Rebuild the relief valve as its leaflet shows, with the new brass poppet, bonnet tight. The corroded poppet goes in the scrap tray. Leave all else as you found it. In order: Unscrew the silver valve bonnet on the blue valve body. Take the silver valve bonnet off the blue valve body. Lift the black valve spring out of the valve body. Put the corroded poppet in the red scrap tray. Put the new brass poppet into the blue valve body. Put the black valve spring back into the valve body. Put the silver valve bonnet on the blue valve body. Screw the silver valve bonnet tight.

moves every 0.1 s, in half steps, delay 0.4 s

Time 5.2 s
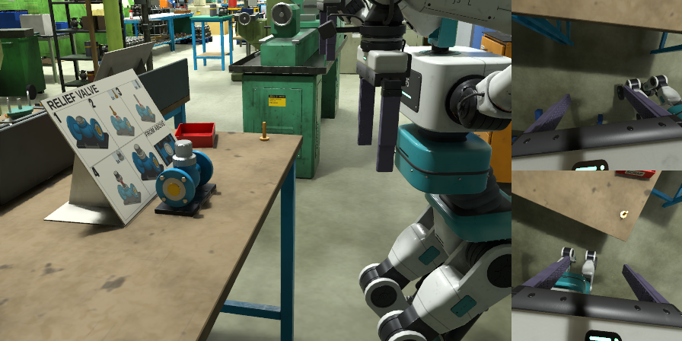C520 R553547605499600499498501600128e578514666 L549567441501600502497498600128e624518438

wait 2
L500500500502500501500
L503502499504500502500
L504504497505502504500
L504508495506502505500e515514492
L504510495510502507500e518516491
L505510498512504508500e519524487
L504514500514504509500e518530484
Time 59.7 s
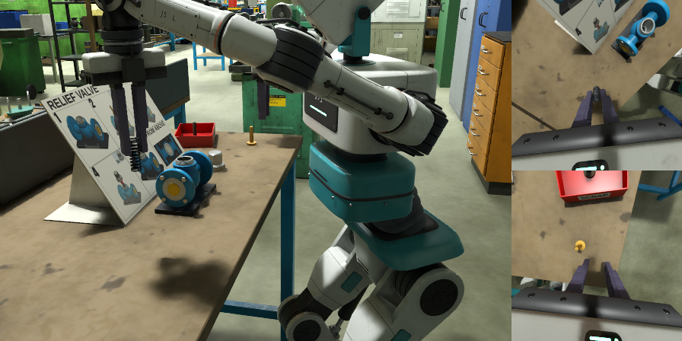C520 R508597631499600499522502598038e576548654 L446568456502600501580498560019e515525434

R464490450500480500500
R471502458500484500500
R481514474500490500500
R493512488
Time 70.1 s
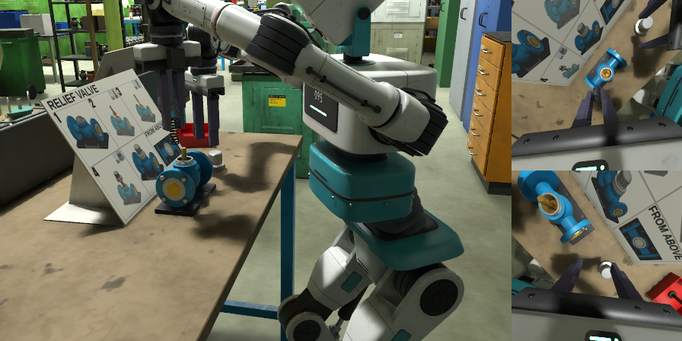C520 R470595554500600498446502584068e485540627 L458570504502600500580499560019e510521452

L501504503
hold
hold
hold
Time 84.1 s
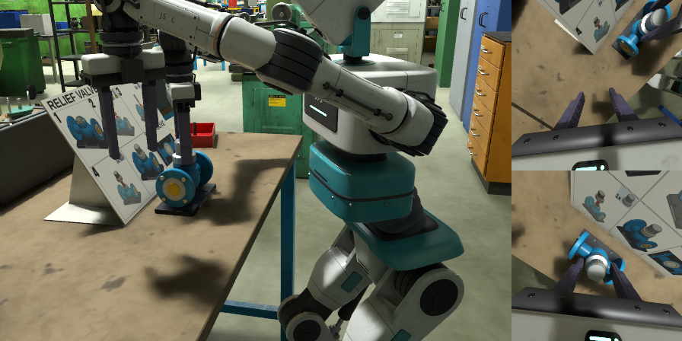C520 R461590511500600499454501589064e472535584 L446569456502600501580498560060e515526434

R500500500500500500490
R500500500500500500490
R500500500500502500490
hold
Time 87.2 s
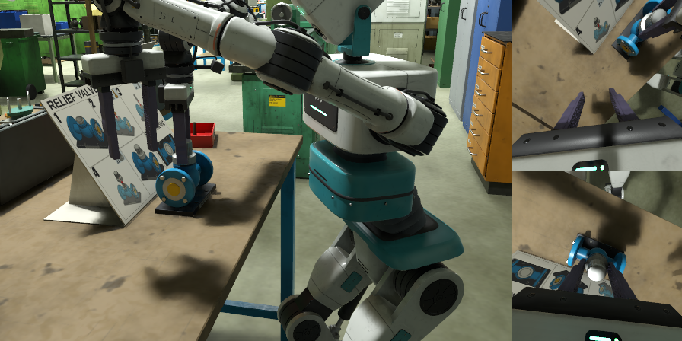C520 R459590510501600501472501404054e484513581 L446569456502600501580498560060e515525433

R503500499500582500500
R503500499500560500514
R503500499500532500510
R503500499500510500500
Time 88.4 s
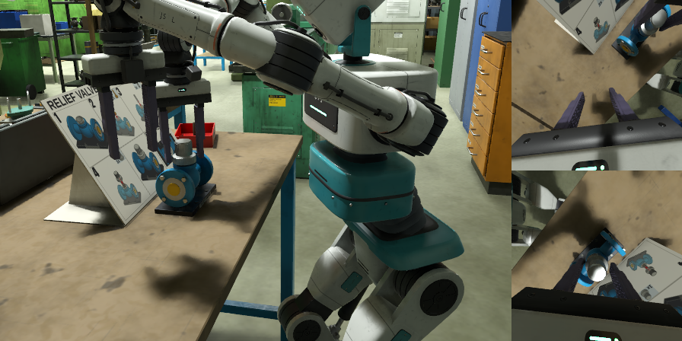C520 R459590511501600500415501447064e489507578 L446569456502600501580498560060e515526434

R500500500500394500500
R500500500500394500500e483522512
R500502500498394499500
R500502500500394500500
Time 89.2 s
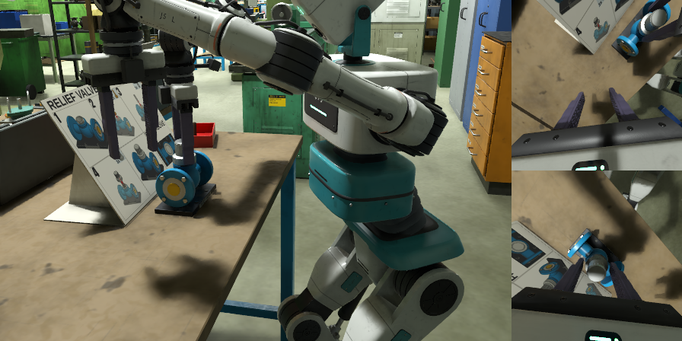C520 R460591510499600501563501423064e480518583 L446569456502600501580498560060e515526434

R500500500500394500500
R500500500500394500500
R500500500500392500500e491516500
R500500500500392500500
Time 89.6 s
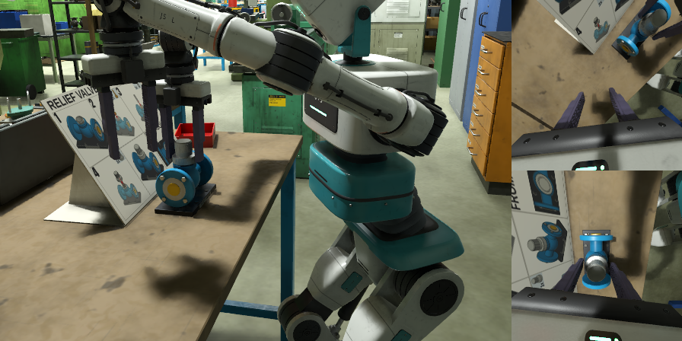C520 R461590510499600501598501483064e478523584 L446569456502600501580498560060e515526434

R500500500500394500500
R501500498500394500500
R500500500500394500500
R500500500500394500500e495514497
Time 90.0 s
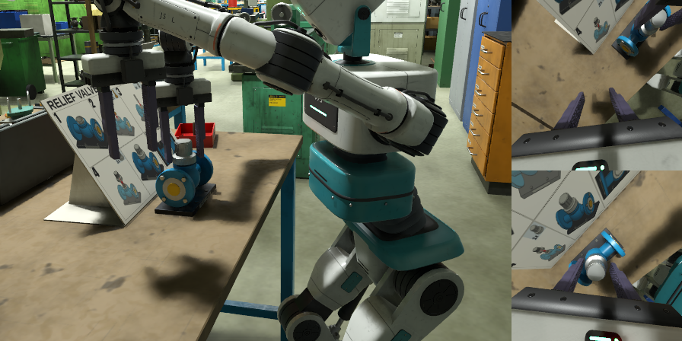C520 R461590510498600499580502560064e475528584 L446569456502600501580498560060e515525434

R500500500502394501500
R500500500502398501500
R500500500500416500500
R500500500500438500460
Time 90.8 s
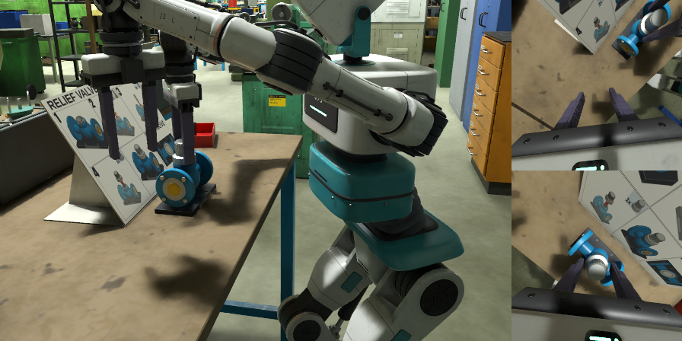C520 R461590511500600498447501585064e472535584 L446569456502600501580498560060e515526434

R500500500500502500490
R500500500500500500490
hold
hold
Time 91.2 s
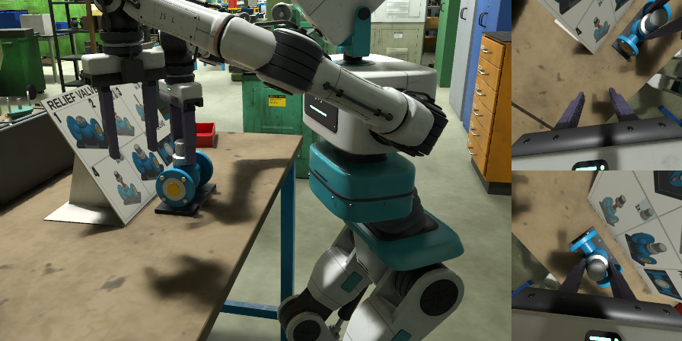C520 R461590511500600498446501584052e472536584 L446569456502600501580498560060e515526434

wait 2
R500500500500534500500
R500500500500570500500e505484503
R500500500500590500500
R502500501500602500500
R502502501500606500500
R502502501500606500500e508480502
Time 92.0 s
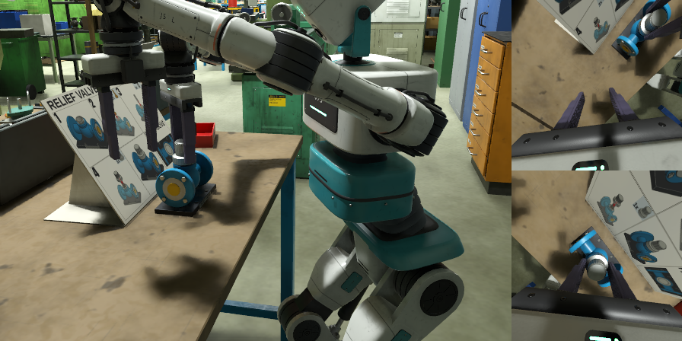C520 R461590511500600498462501592052e473534584 L446569456502600501580498560060e515526434

R502502501500606500500
R502502501500608500500
R502502501498608499500e510480502
R502502501498606499500
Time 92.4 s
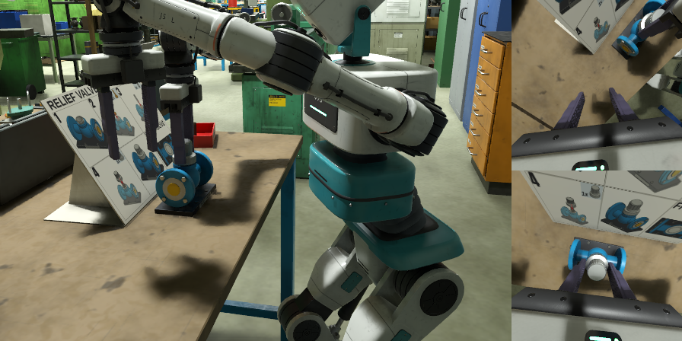C520 R461590510499600499546502589052e474530584 L446569456502600501580498560060e515526434

R502502501500606500500
R502502501500608500500
R502502501500608500500e514474498
R502502501501606498500
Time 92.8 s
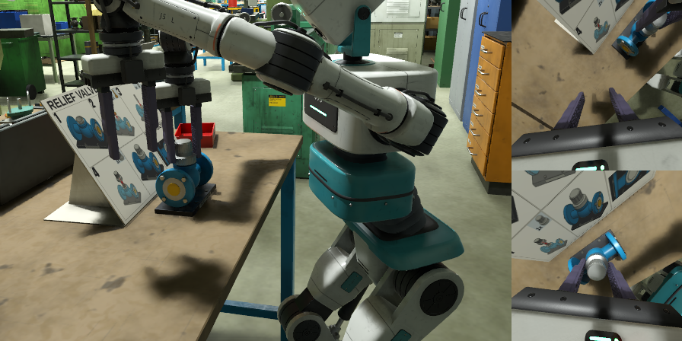C520 R461591510499600500593501537052e476526584 L446569455502600501580498560060e515526434

R502502501501606498500 L500500500
R502502501501606498500
R502502501500608500500e518472495
R502502501500608500500
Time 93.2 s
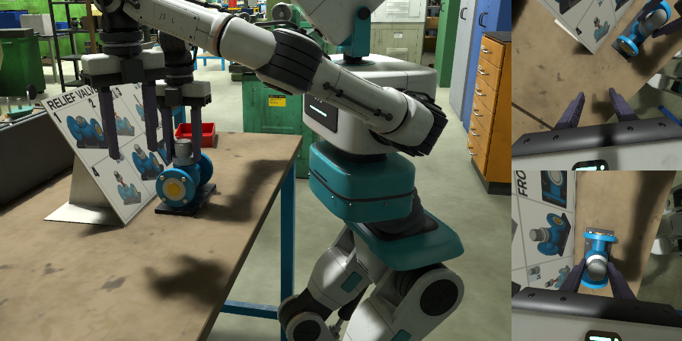C520 R460591509499600501586501449052e479521583 L446569456502600501580498560060e515526434

R502502501501606498500
R502502501501606498500
R502502501500606500500e522472491
R502502501500606500500
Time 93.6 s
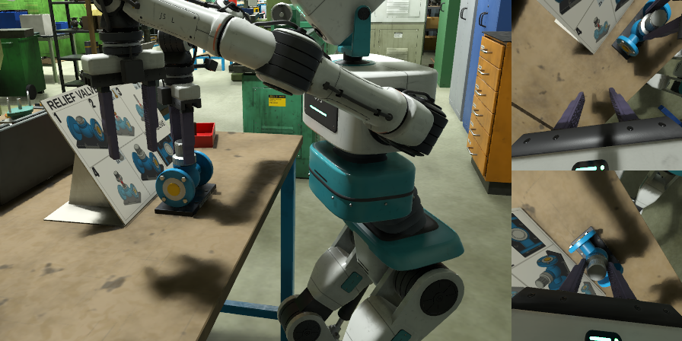C520 R459591510499600501531501405052e482516582 L446569456502600501580498560060e515526434

R502502501500606500500
R502502501500602500500
R502500501500584500500
R502500501500562500514
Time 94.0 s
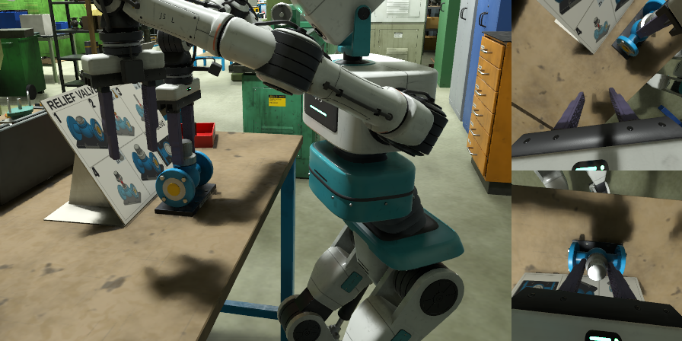C520 R459591510501600501453501412052e486510580 L446569456502600501580498560060e515525434

R502500501500532500512
R502500501500510500500
hold
hold
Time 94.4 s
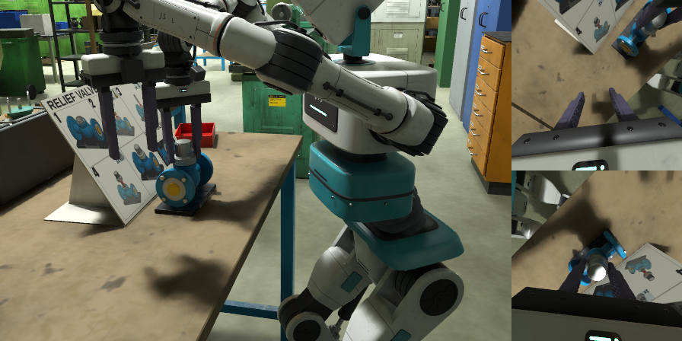C520 R459591511501600500406501467052e491506577 L446569455502600501580498560060e515526434

hold
hold
hold
R498500499500492500500
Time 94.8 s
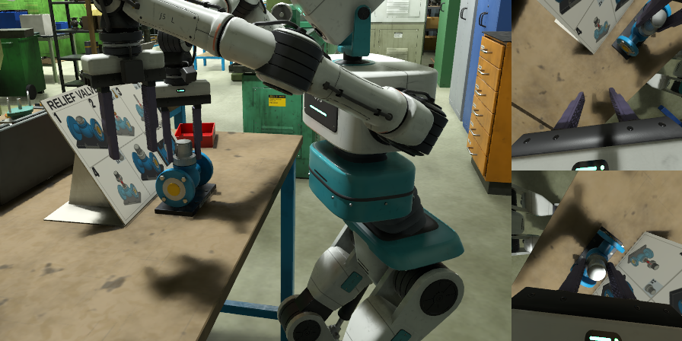C520 R459591511501600500404501472052e491506577 L446569456502600501580498560060e515526434

R498500499500464500500
R500500500500434500500e489512510
R500500500500412500500
R500500500500398500500
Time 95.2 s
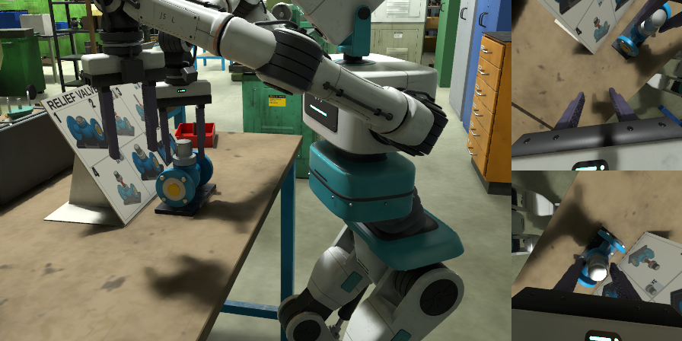C520 R460591511502600500405501470064e491506577 L446569456502600501580498560060e515526434

R498500499500394500500
R500500500500394500500
R500500500500394500500
R500500500500394500500e484522510
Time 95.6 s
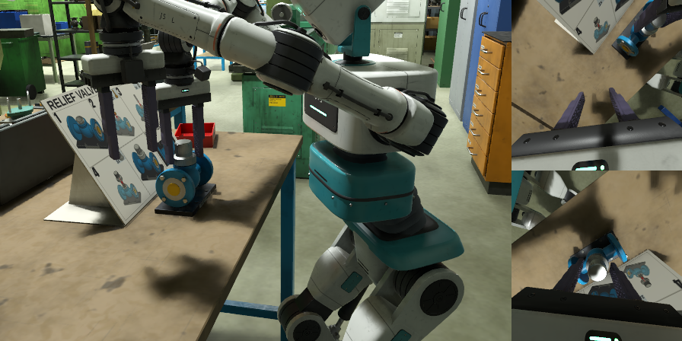C520 R459591511501600501433502426064e487510580 L446569456502600501580498560060e515526434

R500500500498394499500
R500500500500392500500
R500500500500392500500
R501500498500394500500e487522505
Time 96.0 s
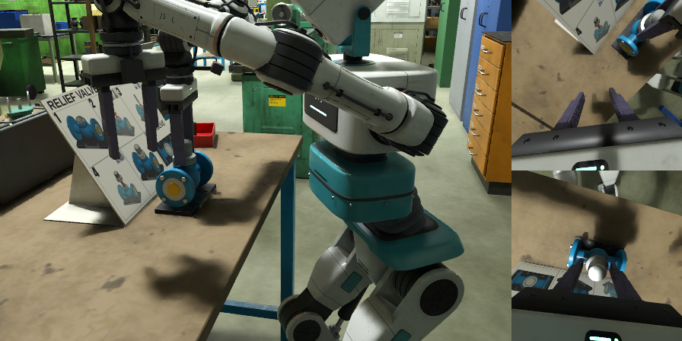C520 R459591510500600502508502400064e482516582 L446569456502600501580498560060e515526434

R501502498500394500500
R500502500500394500500
R500500500500394500500e490518502
R500500500500394500500
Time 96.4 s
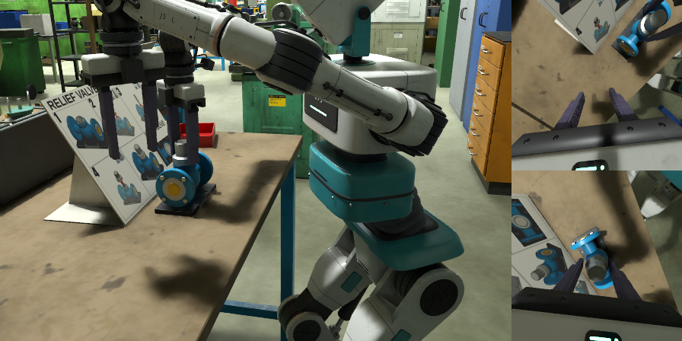C520 R460591510499600501578501437064e479521583 L446569456502600501580498560060e515526434

R500500500500394500500
R500500500500394500500
R500500500500394500500
R500502500500394500500e494514499
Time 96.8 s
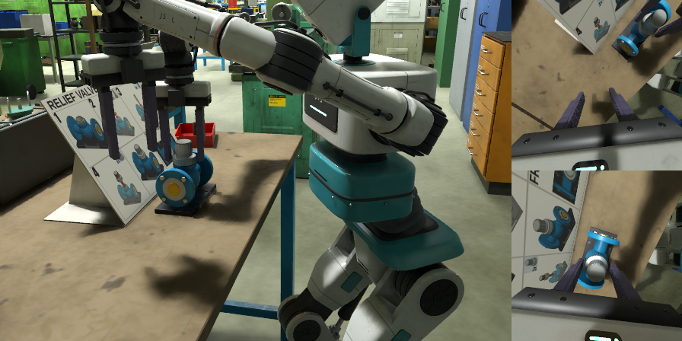C520 R461591510498600500599502513064e476526584 L446569456502600501580498560060e515526434

R500502500500394500500
R500500500500394500500
R500500500502394501500
R500500500502396501500
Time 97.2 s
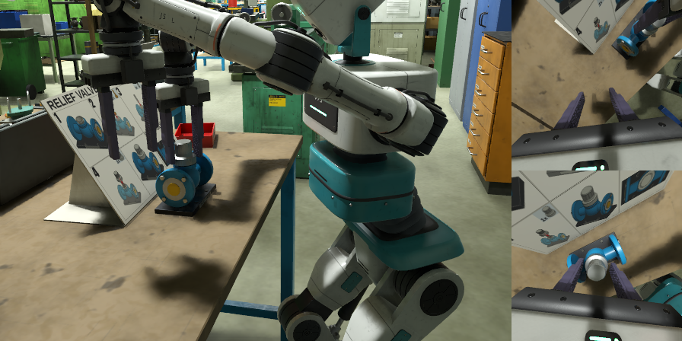C520 R461591510499600499550502586064e474530584 L446569456502600501580498560060e515526434

R503500499500414500500
R500500500500438500460
R500502500500468500460
R501500498500490500460
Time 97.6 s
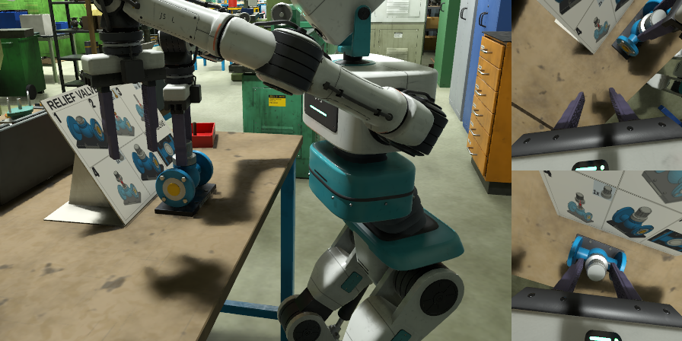C520 R461591511500600499472501596064e472535584 L446569456502600501580498560060e515526434

R500500500e503492499
hold
R501500498500500500460
R501500498500500500490
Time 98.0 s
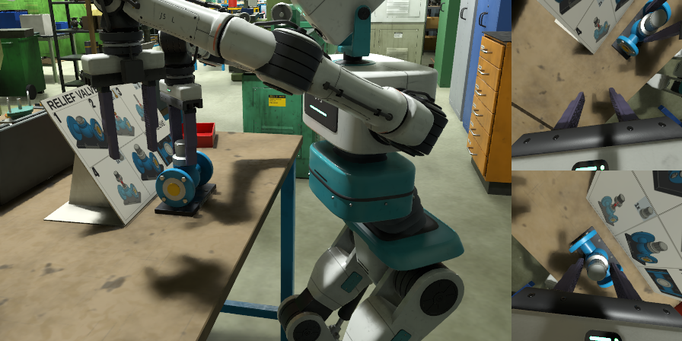C520 R461591511500600498446502584064e472536584 L446569456502600501580498560060e515526434

R501500498500500500490
R501500498500500500490
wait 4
R501500498500532500500
R501500498500568500500
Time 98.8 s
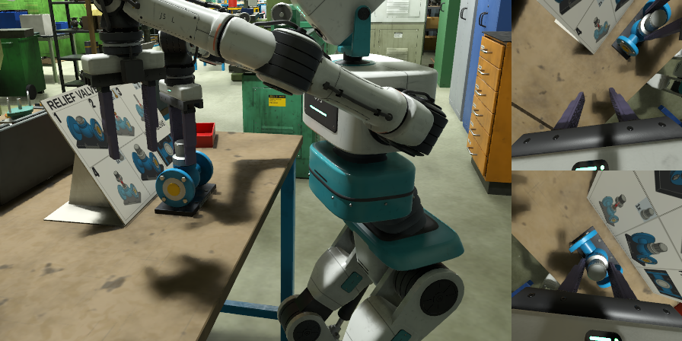C520 R461591511500600499446501584054e472535584 L446569456502600501580498560060e515526434

R501498498500588500500
R501498498500598500500
R501498498500604500500e508480502
R501498498500606500500
R500498500500604500500
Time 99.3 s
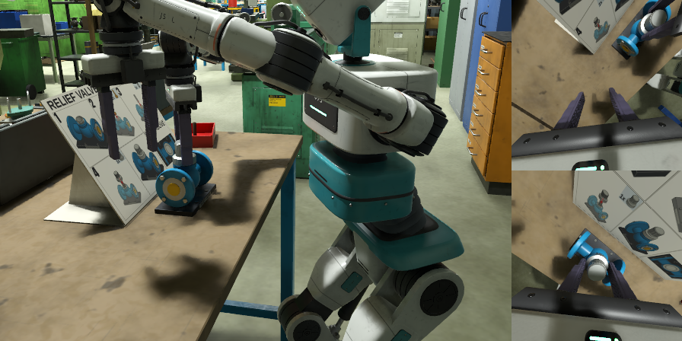C520 R461591511500600499485501599054e473534584 L446569456502600501580498560060e515526434

R500498500500604500500
R500498500500604500500e511476501
R500498500500604500500
R500498500500604500500
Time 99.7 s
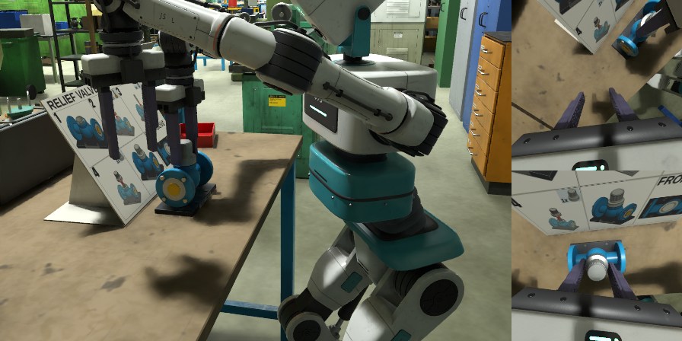C520 R461591510499600499560501580054e474530584 L446569456502600501580498560060e515526434

R500500500500604500500
R500498500500604500500
R500498500500604500500e514474498
R500498500500604500500
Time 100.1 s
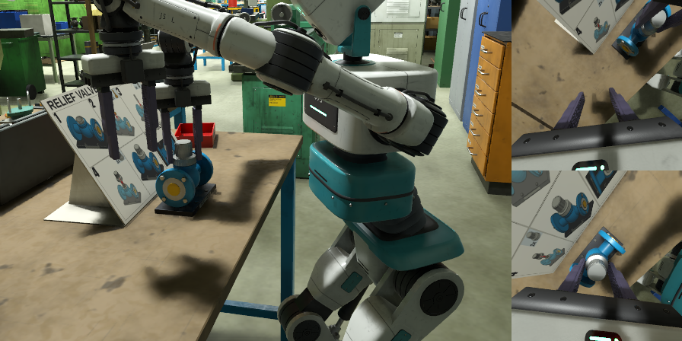C520 R461591509499600501600501503054e476526583 L446569456502600501580498560060e515526434

R502498501500604500500
R502498501500604500500
R502498501500600500500
R502498501500582500500e516478494
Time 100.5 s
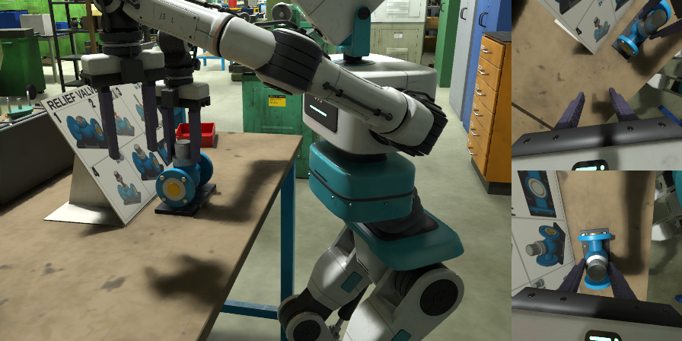C520 R460591509500600501572501431054e479521583 L446569456502600501580498560060e515526434

R500500500500558500500
R500498500500530500500
R500498500500510500500
hold
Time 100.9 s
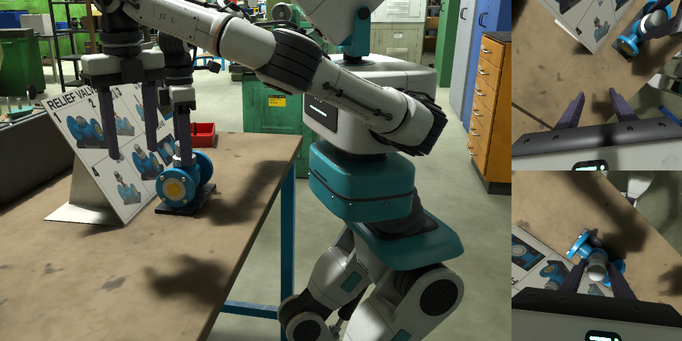C520 R459591510500600501519501402054e482516582 L446569456502600501580498560060e515526434

R500498500500502500500
hold
R500498500500504500500
R502498501500522500500
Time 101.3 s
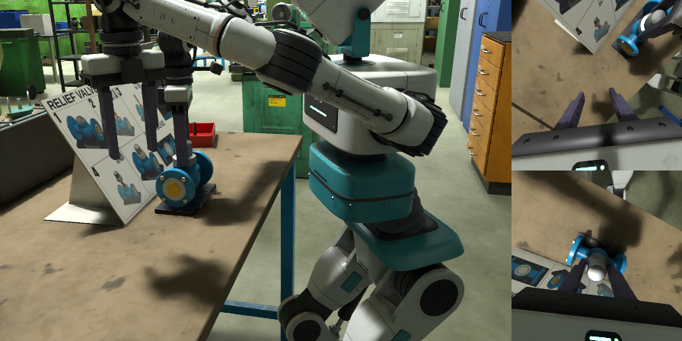C520 R459591510500600501505501400054e482516582 L446569456502600501580498560060e515526434

R502498501500542500500
R502498501500552500500
R502498501500556500500
R502498501500558500500
R499498502502560501500
R499498502500552500500
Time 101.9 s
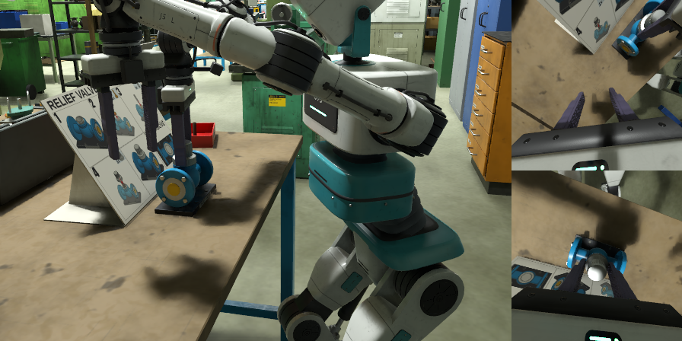C520 R459591510501600501485501401054e484514581 L446569456502600501580498560060e515526434

R499498502498544499500e512484497
R499500502500532500500
hold
hold
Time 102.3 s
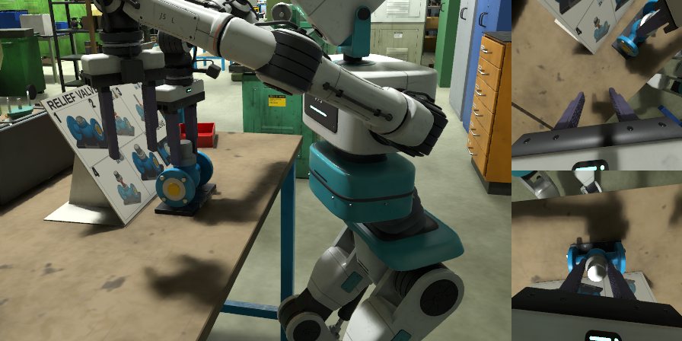C520 R459591510501600501445501416053e486511580 L446569455502600501580498560060e515526434

hold
R499500502500506500516
hold
hold
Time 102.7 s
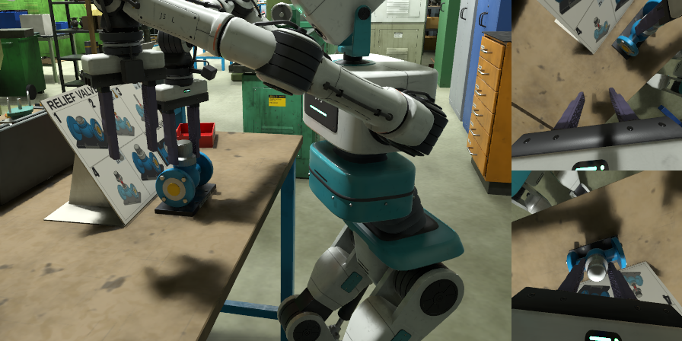C520 R459591510501600501436501423054e487510579 L446569456502600501580498560060e515526434

hold
hold
hold
R501488498
R500468500
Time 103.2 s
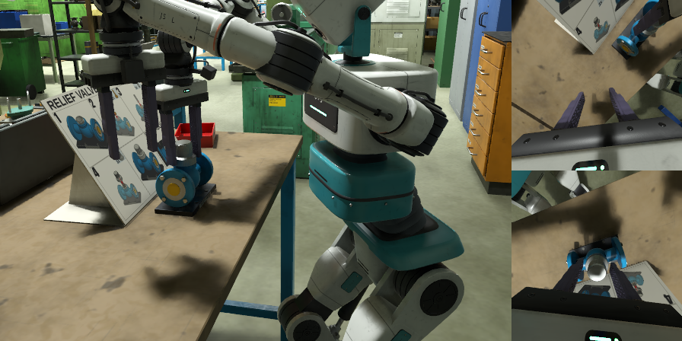C520 R459591511501600500435501424070e487510579 L446569456502600501580498560060e515526434

R503444504500496500520
R506426507500490500500
R511424523500470500500
R523438546500442500500
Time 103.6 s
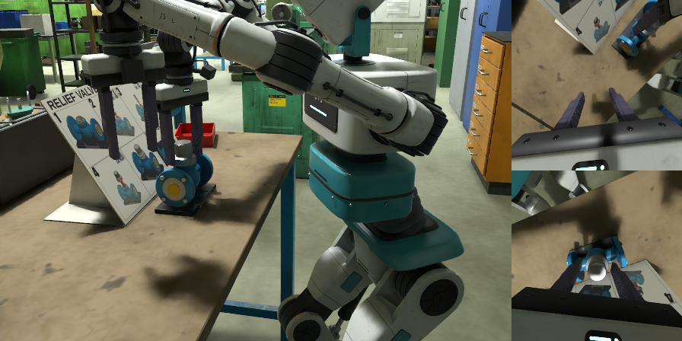C520 R459588511501600500434501425070e488509579 L446569456502600501580498560060e515526434

R526454557500428500500
R525464554500432500500
R520474542500448500500
R515482529503464499500
